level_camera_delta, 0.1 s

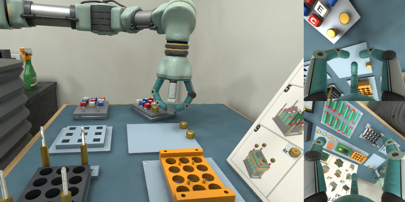R -56 -50 129, 0 100 0, -15 0 99, 142, tips 0 -82 147, 71 41 147, -71 41 147. L 60 179 514, -2 100 0, 93 1 36, 27, tips 0 21 133, 18 -11 132, -18 -11 132. Camera 1025, 1 28 96, 100 -4 0

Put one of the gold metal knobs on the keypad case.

R500500500 L533515482500496498499t500500500i499500500m501500500
